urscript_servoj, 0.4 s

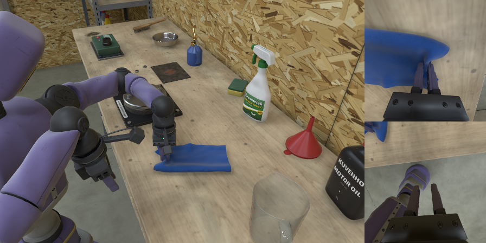R joints 110 23 -73 114 -80 94 -131, 303 18 174, 19 20 -96, 71 -71 -1, 22. L joints 50 79 -45 117 86 -89 -33, 307 275 18, 3 -9 -99, -92 -39 1, 8. Torso joints 338. Camera 608 -323 659, -30 74 -60, 93 37 -1
servoj([1.9136, 0.3994, -1.2724, 1.9950, -1.4015, 1.6379, -2.2811]) # right
rq_move(171) # right
servoj([0.8727, 1.3825, -0.7841, 2.0406, 1.5083, -1.5489, -0.5721]) # left
rq_move(225) # left
set_torso([0.338])

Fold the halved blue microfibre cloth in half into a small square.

servoj([1.9145, 0.4019, -1.2707, 1.9995, -1.4001, 1.6382, -2.2788]) # right
servoj([0.9916, 1.3218, -0.7260, 1.9508, 1.5277, -1.6895, -0.6151]) # left
rq_move(230) # left
